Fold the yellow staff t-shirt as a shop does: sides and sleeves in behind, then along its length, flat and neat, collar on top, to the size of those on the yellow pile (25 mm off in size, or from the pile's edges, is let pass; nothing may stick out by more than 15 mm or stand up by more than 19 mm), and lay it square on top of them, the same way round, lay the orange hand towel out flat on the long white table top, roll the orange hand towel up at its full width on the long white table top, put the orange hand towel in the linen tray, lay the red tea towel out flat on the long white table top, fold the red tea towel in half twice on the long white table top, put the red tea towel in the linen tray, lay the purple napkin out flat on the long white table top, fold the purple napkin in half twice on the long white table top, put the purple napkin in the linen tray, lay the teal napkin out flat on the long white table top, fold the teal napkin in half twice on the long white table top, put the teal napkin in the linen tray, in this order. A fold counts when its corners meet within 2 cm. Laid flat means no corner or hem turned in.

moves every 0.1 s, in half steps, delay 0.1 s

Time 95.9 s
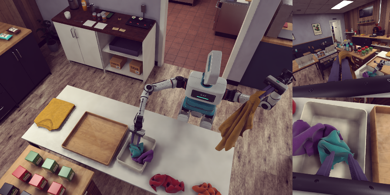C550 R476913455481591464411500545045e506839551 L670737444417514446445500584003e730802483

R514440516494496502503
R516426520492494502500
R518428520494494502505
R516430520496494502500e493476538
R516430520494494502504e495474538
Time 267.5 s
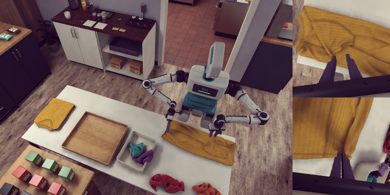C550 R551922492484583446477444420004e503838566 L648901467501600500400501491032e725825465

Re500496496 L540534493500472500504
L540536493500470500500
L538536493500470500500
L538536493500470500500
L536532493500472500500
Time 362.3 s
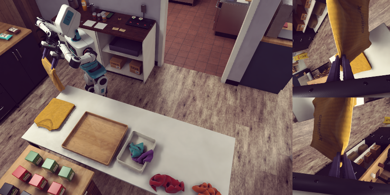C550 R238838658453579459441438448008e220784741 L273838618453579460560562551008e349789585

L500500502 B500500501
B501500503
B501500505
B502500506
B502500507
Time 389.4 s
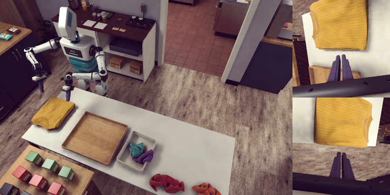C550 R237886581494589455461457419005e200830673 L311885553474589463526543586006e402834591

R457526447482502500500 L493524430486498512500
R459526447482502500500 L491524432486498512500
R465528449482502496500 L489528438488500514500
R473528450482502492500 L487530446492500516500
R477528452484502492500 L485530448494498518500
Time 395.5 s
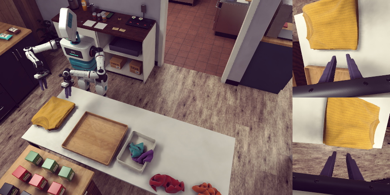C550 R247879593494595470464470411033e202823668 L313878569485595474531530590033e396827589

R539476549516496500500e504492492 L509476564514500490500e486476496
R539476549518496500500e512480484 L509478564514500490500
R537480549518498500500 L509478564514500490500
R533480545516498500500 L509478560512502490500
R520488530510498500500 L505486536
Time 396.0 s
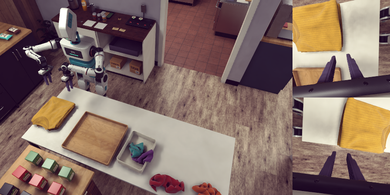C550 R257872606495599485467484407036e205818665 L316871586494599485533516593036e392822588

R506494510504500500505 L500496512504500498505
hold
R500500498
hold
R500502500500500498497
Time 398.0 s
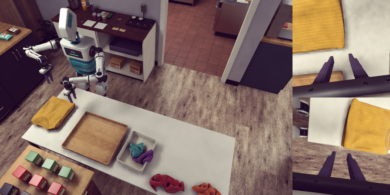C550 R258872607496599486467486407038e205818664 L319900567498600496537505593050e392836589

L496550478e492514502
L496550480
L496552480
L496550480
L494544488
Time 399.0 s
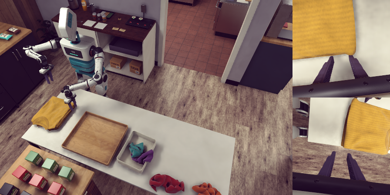C550 R258872607496599487467486407038e205817664 L315919562498600495537506593050e386844590

L490498504
L490500504
L490500504
L492500504
L494500502
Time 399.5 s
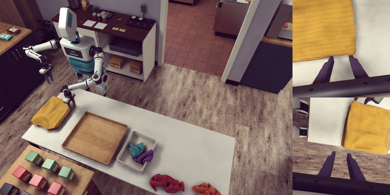C550 R258872607496599486467486407038e205817664 L312919563498600495537506593050e384844590

hold
hold
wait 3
L496500502
L492500502
L492500502
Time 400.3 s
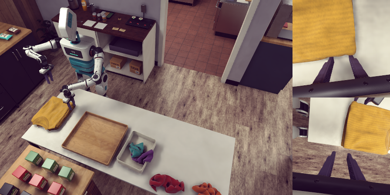C550 R258872607496599487467486407038e205817664 L311919563498600495537506593050e383844590

L492498502
hold
L500500500
L514500496
L526500492
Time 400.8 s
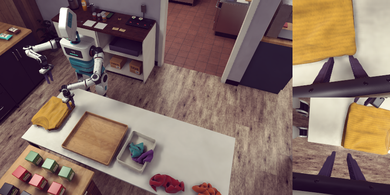C550 R258872607496599487467486407038e205817664 L311919563498600495537506593050e383844590

L530498488
L528494490
L522470506
L516444520e526468496
L512430526
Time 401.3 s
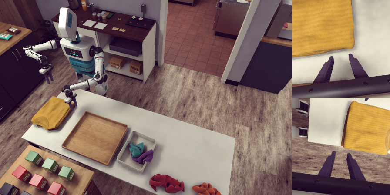C550 R258872607496599487467486407038e205817664 L318914563497600495537506593050e390841590

L510430528500500500497
L505430534498500500500
L497426544496500500494
L495426548496498500500
L493428548496496502497
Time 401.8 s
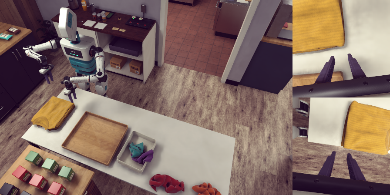C550 R258872607496599487467486407038e205817664 L319894573497600491537509593044e394833589

L493428546
L493428546496498500500e492462496
Re500502500 L491428548496498500500e488458496
L493432546496498502500
L496458528
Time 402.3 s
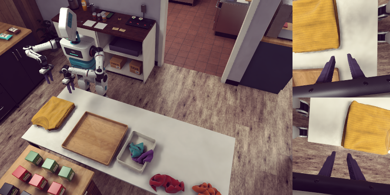C550 R258872607496599487467486407038e205818664 L317874586495599487534514593041e392823588

L500488510500500500503
L500500500
hold
R500500500
L500500500502500500495
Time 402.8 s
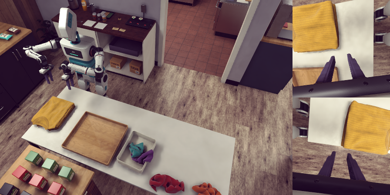C550 R258872607496599487467486407038e205818664 L317871588495599486534515593044e392822588

hold
hold
L500500500500500500504
L500500500498500500515
hold
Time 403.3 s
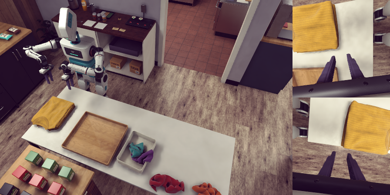C550 R258872607496599487467486407038e205818664 L317871588495599487533514593038e392822588

hold
B498500503
L500500500500500500484 B494500513
B488500527
R504498500500498502500 B482499540
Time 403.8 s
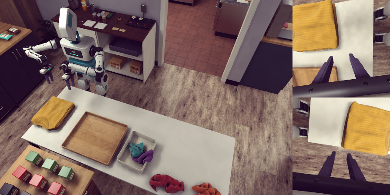C550 R261872607497599487469486406038e207818662 L320871589495599486531515594054e397822593

L504500500 B476499552
B471498561
L502500502 B468498568
B467498572
R500500500 B467498573
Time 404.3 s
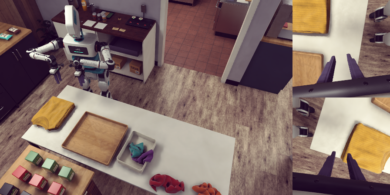C550 R287872609499599486492486401038e224817649 L349871604498599485510515598038e424822628

B468498571
R500500500 B470498566
B474498558
B478499548
B484499536
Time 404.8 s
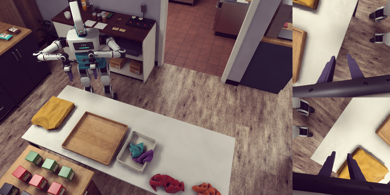C550 R315872617502599486517486402038e243817640 L375871628502599485485515598038e442822668

R498500498 B490500523
L498500498 B496500510
R496502498 L498500496502500500500 B500500506
B501500512
B500500523
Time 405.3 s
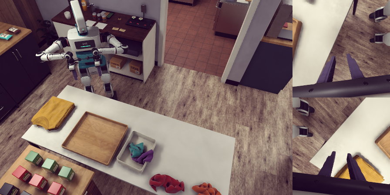C550 R321872619503599486523486404038e247817638 L381871634503599486478515596038e445822676

R504498502 B499500533
B499500541
R502500500 L500500502 B500500549
B500500557
B500500564
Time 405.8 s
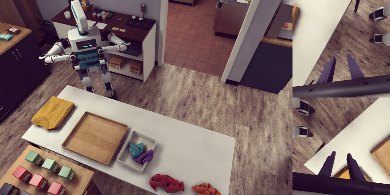C550 R339872619505599487537486408038e265817625 L396871643505599486464515592038e453822696

L502500502 B500500569
B500500573
R502500500 B500500576
B500500578
B500500580
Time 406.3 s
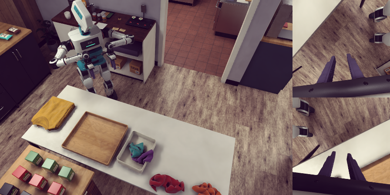C550 R371872625509599489561486422038e299817611 L419871664508599488440515579038e459822732

B500500580
B500500578
B500500575
L500500500 B500500572
B500500568
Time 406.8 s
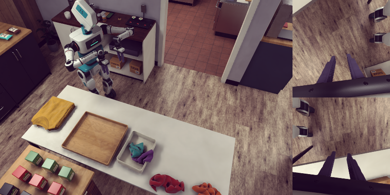C550 R401872642511599492581486444038e336817606 L436871693512599491419515557038e454822769

B500500562
B500500555
R498500498 B500500547
B500500539
L500500498 B500500530
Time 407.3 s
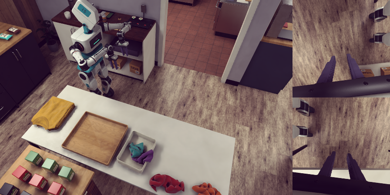C550 R419872659513599494592486462038e362817609 L442871716513599494409515539038e445822793

B500500521
B500500512
R498500498 L500500498
B503500500
B507500499
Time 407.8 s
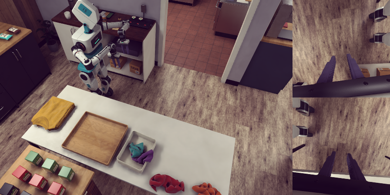C550 R423872663513599495593486467038e367817610 L443871722513599495407515534038e443822797

B511500500
B514500500
B518500500
B521500500
B524500500
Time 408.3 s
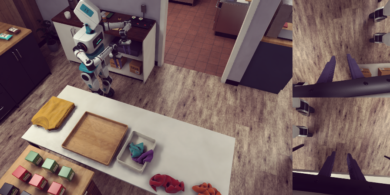C550 R430872660514599495593486467038e375817607 L450871719514599495407515534038e451822794

B528500500
B532500500
B535500500
B538500500
B541500500
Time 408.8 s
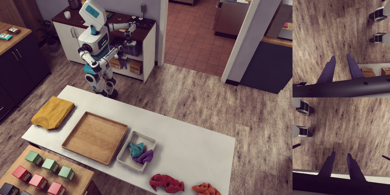C550 R446872654513599495593486467038e392817601 L466871713514599495407515534038e468822787

B544500500
B547500500
B549500500
B552500500
B555500500
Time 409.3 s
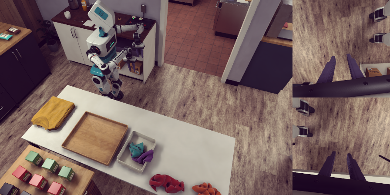C550 R470872645513599495593486467038e416817591 L490871703514599495407515534038e492822778

B558500500
B560500500
B562500500
B563500500
B565500500
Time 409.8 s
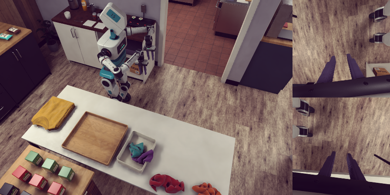C550 R501872633513599495593486467038e447817579 L521871692514599495407515534038e524822766

B568500500
B569500500
B570500500
B572500500
R500500500 B573500500
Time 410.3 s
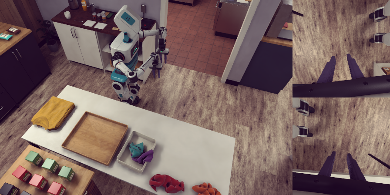C550 R536872619513599495593486467038e483817565 L556871678514599495407515534038e559822752

B573500500
B574500500
B575500500
B575500500
B575500501
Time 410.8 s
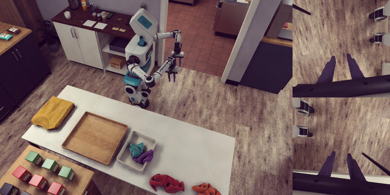C550 R575872604513599495593486467038e522817550 L594871663513599495407514534038e598822737

L498500500 B575500501
B575500500
B575500499
B574500500
B573500500
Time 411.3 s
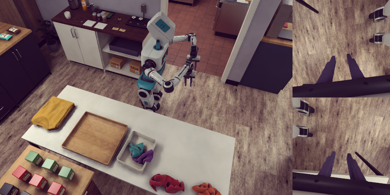C550 R613872590513599495593486467038e561817535 L633871648513599495407514534038e637822722

B573500500
B572500500
B570500500
B568500500
B567501500
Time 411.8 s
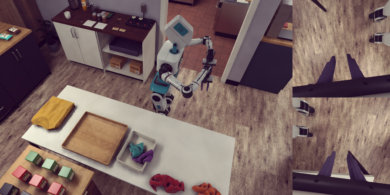C550 R651872575513599495593486467038e597817521 L670871634513599495407514534038e673822708

B566501500
B564500500
B562499500
B559500500
B557500500
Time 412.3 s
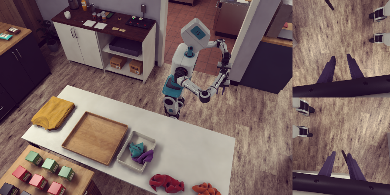C550 R684872562513599495593486467038e630817509 L703871621513599495407514534038e706822695

B555500500
B552500500
B549500500
B546500500
B544500500
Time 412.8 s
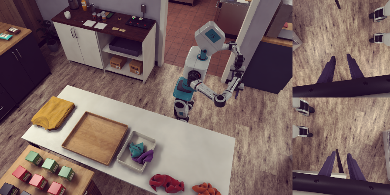C550 R711872552513599495593486467038e656817499 L730871611513599495407514534038e732822685

B541500500
B537500500
B534500500
B531500500
B528500500
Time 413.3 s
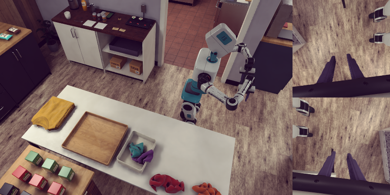C550 R730872545513599495593486467038e675817491 L750871603513599495407514534038e751822678

B524500500
B520500500
B517500501
B513500501
B510500500
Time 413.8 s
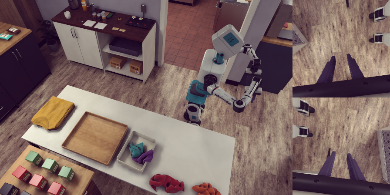C550 R741872541513599495594486468038e685817488 L761871599513599495407514534038e761822674

B506500499
hold
B501500497
B503500492
B505500485
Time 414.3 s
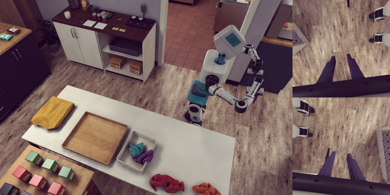C550 R743872539513599495593486467038e686817486 L763871598513599495407515534038e764822672

B506500478
L500500498 B508500471
R498500498500502500500 B510500464
B511500458
B513499453
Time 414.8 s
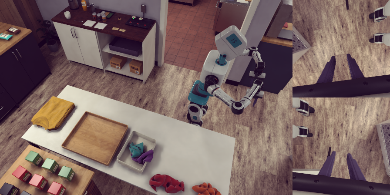C550 R739872528513599494589486456038e675817481 L765871584513599493411514544038e774822656

B514499448
L500500498 B515499443
B517499438
B518499433
L500500498 B519499429
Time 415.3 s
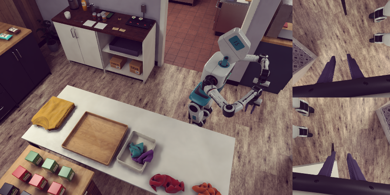C550 R726872507511599491577486438038e652818476 L764871556511599491423514562038e789822623

B520499426
R498500500 B521499423
B521498421
B522498419
B522498418
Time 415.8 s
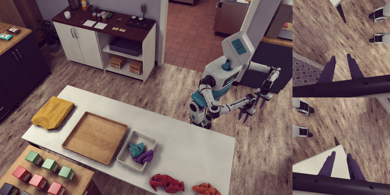C550 R703872485508599488556486418038e622818476 L753871521508599488444514582038e797822577

B522498417
B522498417
B522499417
B522499418
B522498420
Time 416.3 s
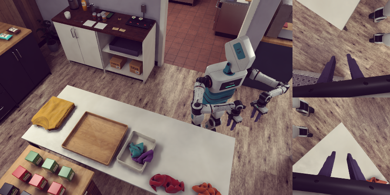C550 R671872469504599486527486405038e592818486 L730871487504599486473514595038e789822527

B521498422
B520499424
B519499427
B519499431
B518499435
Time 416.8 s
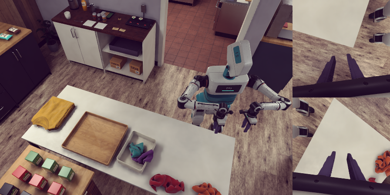C550 R639872465500599486499486401038e569818503 L701871465499599486502514599038e769822486

B517499439
B515499444
B513499449
B512499455
B511500461
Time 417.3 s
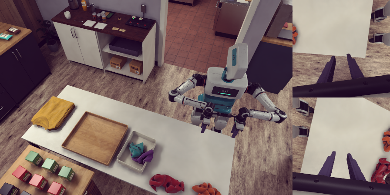C550 R615872467497599486477486404038e555818519 L675871454496599486523514596038e748822461

R502500498 L502500500 B509500467
B507500473
B505500480
B504500486
L502500500 B502500493
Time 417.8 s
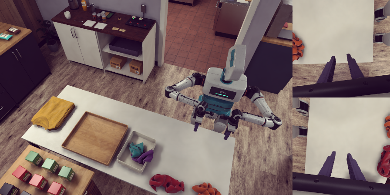C550 R604872470495599487467486407038e550818527 L662871451495599487533514593038e737822451

hold
hold
hold
hold
L500504494
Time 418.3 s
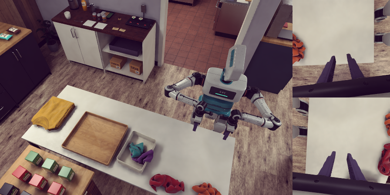C550 R603872470495599487466486407038e550818527 L661871451495599487534515593038e737822451

L495520468492506504500
L491538440484512508503
L489546426482514510500
L489546424480516510500
L487546426480516512497
